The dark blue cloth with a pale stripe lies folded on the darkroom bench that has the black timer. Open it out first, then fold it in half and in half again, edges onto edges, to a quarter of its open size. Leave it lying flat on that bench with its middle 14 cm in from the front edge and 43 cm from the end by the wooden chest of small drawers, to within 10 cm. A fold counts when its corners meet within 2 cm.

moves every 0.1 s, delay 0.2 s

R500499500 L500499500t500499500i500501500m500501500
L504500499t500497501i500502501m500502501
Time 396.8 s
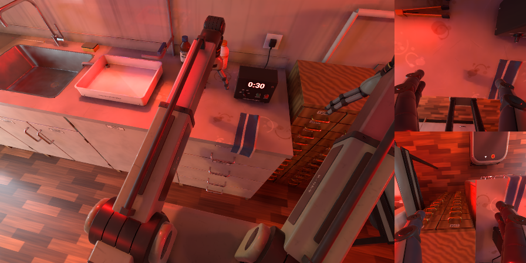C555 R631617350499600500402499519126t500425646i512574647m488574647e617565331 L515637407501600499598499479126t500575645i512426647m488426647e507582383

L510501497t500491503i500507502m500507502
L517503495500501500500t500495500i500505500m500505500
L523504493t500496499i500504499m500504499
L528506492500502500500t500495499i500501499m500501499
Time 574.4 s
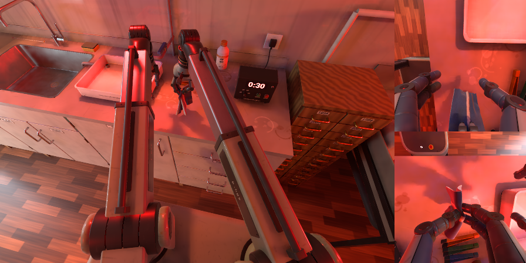C555 R482640406483598504404482521000t500493643i512508645m488508646e501584380 L450639409500600501525499597070t500544645i512457647m488456646e453583383

hold
R498501500
R496502501500500501500
R494504501
R495505502
R495505501500500501500
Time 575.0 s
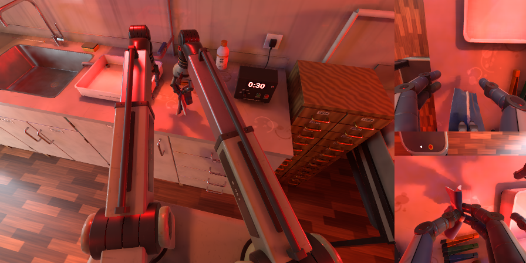C555 R481640407482598505404482521000t500493643i512508645m488508646e500584380 L450639409500600501525499597070t500544645i512457647m488456646e453583383

R495505501
R496504501501500502500
R497505501
R499505500501500502500
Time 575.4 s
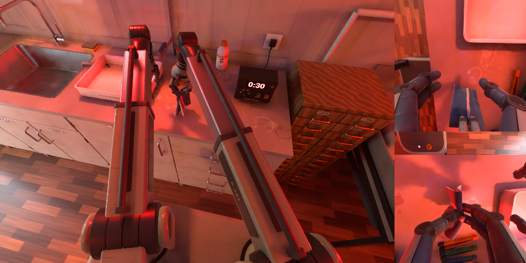C555 R479642407481598504404481521000t500493643i512508645m488508646e499586381 L450639409500600501525499597070t500544645i512457647m488456646e453583383

R501506499500500502500
R503506499500500502500
R506506499501500502500
R508506498501500502500
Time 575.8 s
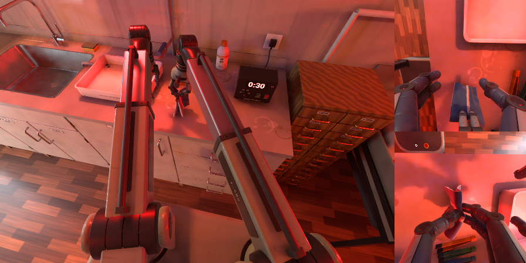C555 R478645407479598505404479520000t500493643i512508645m488508646e500588380 L450639409500600501525499597070t500544645i512457647m488456646e453583383

R510507497501500503500
R511506497
R512506497500500503500
R512505497501500503500
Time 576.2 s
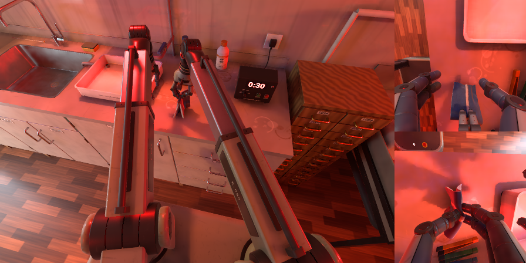C555 R480647407477597506405476520000t500493643i512508645m488508646e503591379 L450639409500600501525499597070t500544645i512457647m488456646e453583383

R512504497501500504500
R513503497501500504500
R513503497501500504500
R514503497501500504500
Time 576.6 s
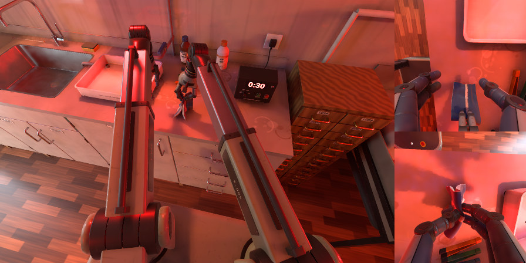C555 R484649406473596507406472520000t500493643i512508645m488508646e508593377 L450639409500600501525499597070t500544645i512457647m488456646e453583383

R515502496501500504500
R515502496501500504500
R515501496501500504500
R515502496500500504500
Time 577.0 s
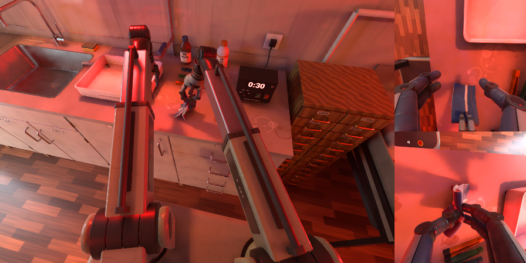C555 R489651405468594508408467520000t500493643i512508645m488508646e515595375 L450639409500600501525499597070t500544645i512457647m488456646e453583383

R514503496500500504500
R514504497501500503500
R513505497501500503500
R514505497501500503500
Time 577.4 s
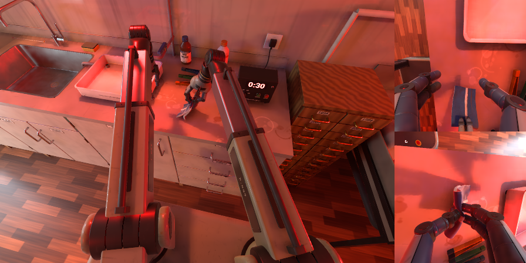C555 R494652404464593508409463519000t500493643i512508645m488508646e522597374 L450639409500600501525499597070t500544645i512457647m488456646e453583383

R514506497501500503500
R513506497501500503500
R512507497500500503500
R513507497500500503500
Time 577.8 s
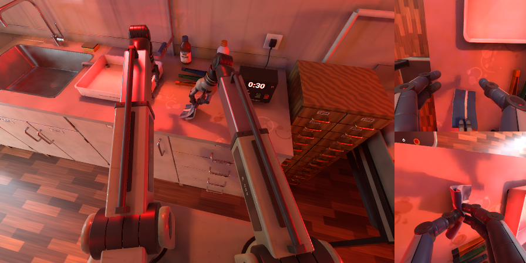C555 R499654403460591510411459519000t500493643i512508645m488508646e527599372 L450639409500600501525499597070t500544645i512457647m488456646e453583383

R513507497501500503500
R512507497501500503500
R512507497501500503500
R511507497500500503500
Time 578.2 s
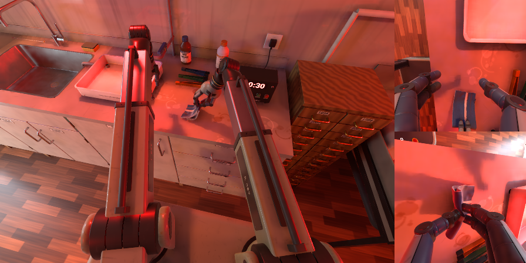C555 R503656402457590510412455519000t500493643i512508645m488508646e533602370 L450639409500600501525499597070t500544645i512457647m488456646e453583383

R512507497500500503500
R511506497501500503500
R511506497
R510506497
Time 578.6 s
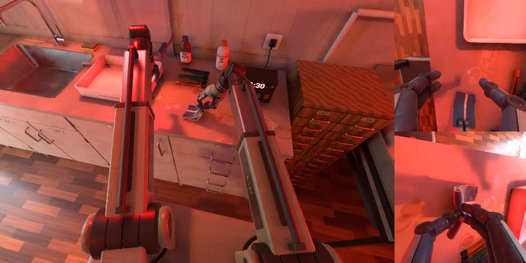C555 R507659401453588511414452518000t500493643i512508645m488508646e537606369 L450639409500600501525499597070t500544645i512457647m488456646e453583383

R510507498500500501500
R510507498
R510507498500500501500
R509507498500500501500
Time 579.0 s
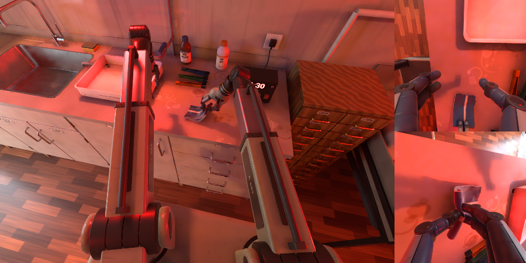C555 R510662400452587511415450518000t500493643i512508645m488508646e541608368 L450639409500600501525499597070t500544645i512457647m488456646e453583383

R509507498500500501500
R509506498500500501500
R508506498
R507506498501500501500
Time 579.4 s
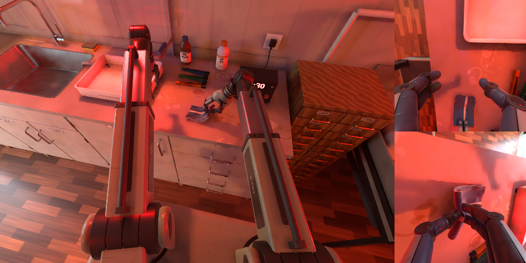C555 R513664400450586511416449518000t500493643i512508645m488508646e545611367 L450639409500600501525499597070t500544645i512457647m488456646e453583383

R507506498
R507505498500500501500
R507505498500500501500
R506505498
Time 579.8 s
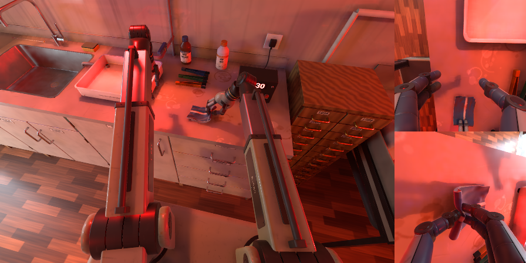C555 R516667399449585512416448518000t500493643i512508645m488508646e547613366 L450639409500600501525499597070t500544645i512457647m488456646e453583383

R505505498500500501500
R505504499
R504503500
R503502500
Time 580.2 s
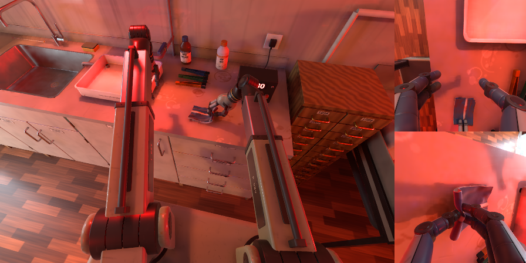C555 R518669398449585512417447518000t500493643i512508645m488508646e549615366 L450639409500600501525499597070t500544645i512457647m488456646e453583383

hold
hold
hold
R501498499t500504499
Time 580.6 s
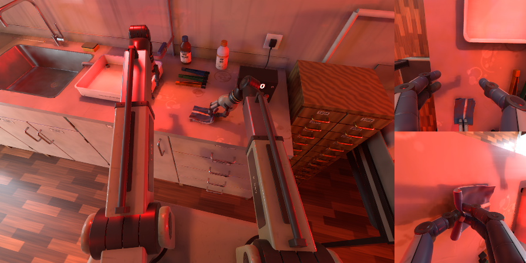C555 R519670398448585512417447518000t500493643i512508645m488508646e550616366 L450639409500600501525499597070t500544645i512457647m488456646e453583383

R501498499500500499500t500501500i500498499m500498499
R502498499500500498500t500495501i500503500m500503500
R503498499500500497500t500490502i500508501m500507501
R504497499499500496500t500489502i500509501m500509501
R504495499499500495500t500492501
R504494499498500493500t500493500i500507500m500507500
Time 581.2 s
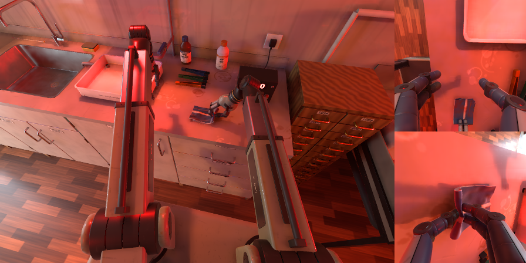C555 R520670398450586512416449518004t500489644i512510646m488511646e550616365 L450639409500600501525499597070t500544645i512457647m488456646e453583383

R503493499498500492500t500495500i500506500m500506500
R502491500498500491500t500494500i500506500m500506500
R501489500498500491500t500494500i500506500m500506500
R500487500498500491500t500495500i500505500m500505500
